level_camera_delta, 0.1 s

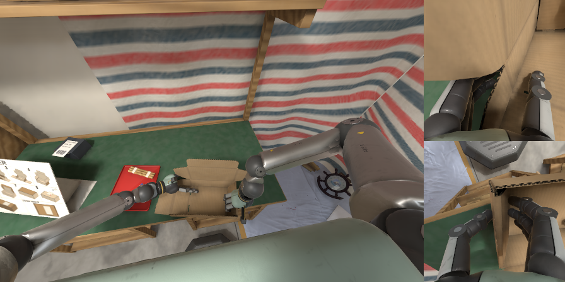R 115 708 194, -11 99 1, -99 -11 5, 23, tips 0 -10 144, 23 31 146, 0 30 146, -23 44 148. L -111 709 335, 81 35 48, 36 35 -87, 63, tips 0 77 145, 23 12 131, 0 -5 146, -23 -3 145. Base. Head -10 50. Camera 1490, 0 77 64, 100 0 0

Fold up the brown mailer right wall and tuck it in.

R498499501500500500484t500502503i500491502m500491501r500488500 L499510498504499503499t500500500i500504497m500501500r500500500 B500500500
